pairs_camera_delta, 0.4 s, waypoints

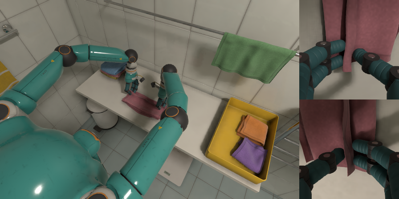R 63 37 952, -12 71 69, 53 -54 65, 9, tips 0 -14 145, 12 12 146, -12 13 146. L -108 -47 1019, -6 74 67, -52 55 -65, 9, tips 0 14 145, 12 -12 146, -12 -13 146. Base. Camera 1667, -2 -61 -79

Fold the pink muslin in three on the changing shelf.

R: position x=+4 y=-7 z=+4 rotation rx=+3.7 ry=+2.8 rz=-2.7 grip=+9 thumb thumb_x=+0 thumb_y=-4 thumb_z=+0 index index_x=+0 index_y=+5 index_z=+1 middle middle_x=+0 middle_y=+4 middle_z=+0 | L: position x=+5 y=-6 z=+4 rotation rx=+5.0 ry=+1.4 rz=-0.6 grip=+9 thumb thumb_x=+0 thumb_y=+4 thumb_z=+0 index index_x=+0 index_y=-5 index_z=+0 middle middle_x=+0 middle_y=-4 middle_z=+0 | base forward=+0 left=+0 turn_left=+0.0
